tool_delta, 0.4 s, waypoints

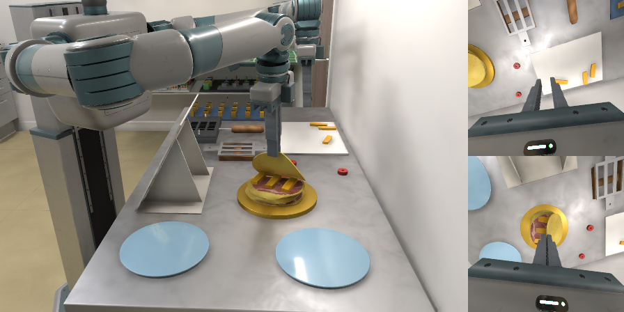R 83 351 818, 4 100 8, 46 -9 88, 2. L 207 326 1113, 6 100 -1, 21 0 98, 24. Camera 478, -1 41 91, 100 2 0

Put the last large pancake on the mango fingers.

R500479517491499500502 L500500500500500500500
